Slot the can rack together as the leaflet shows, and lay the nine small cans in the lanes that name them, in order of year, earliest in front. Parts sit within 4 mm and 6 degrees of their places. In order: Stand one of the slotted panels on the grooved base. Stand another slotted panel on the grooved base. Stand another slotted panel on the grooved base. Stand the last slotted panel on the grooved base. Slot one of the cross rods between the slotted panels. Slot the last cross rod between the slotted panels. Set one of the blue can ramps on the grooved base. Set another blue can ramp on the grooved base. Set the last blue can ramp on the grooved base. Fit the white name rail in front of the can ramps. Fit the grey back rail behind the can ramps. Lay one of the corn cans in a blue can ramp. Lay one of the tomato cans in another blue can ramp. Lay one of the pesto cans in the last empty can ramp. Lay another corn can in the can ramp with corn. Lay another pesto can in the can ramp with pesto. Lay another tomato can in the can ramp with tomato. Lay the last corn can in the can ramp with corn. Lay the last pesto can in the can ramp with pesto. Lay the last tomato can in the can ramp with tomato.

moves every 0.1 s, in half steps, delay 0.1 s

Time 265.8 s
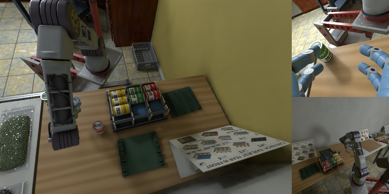C562 R419656320457550576590531531066t519459647i518541647m482541647r482459647e441572349

R449510504526478488500
R451510504528476488500
R451510504528476488500
R453510503526478488500
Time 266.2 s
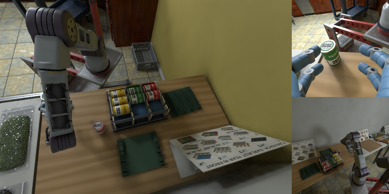C562 R409658321450540577586516548066t519459647i518541647m482541647r482459647e439574346

R459510503520482490500
R470508503517486493500
R484504501510492497500
hold
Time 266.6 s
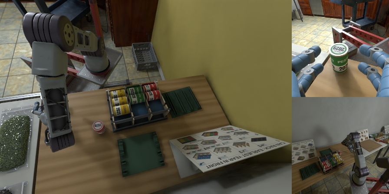C562 R400660321442531575579500561066t519459647i518541647m482541647r482459647e437577343

hold
hold
R493532510
R486562523
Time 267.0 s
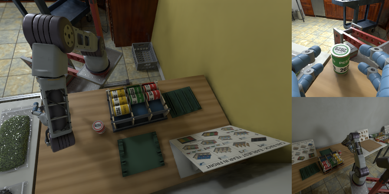C562 R399662322441531575579500561066t519459647i518541647m482541647r482459647e437577343

R480580533
R475582536
R472566539
R469542538
